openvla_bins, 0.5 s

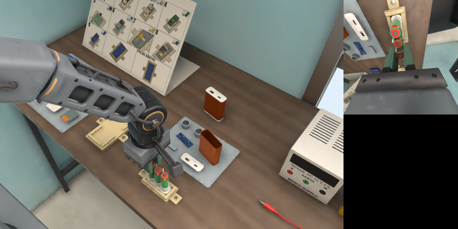R -53 115 758, 1 66 75, -66 57 -50, 17. Camera 732, -1 -66 -75

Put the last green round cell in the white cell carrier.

127 134 134 128 128 128 30
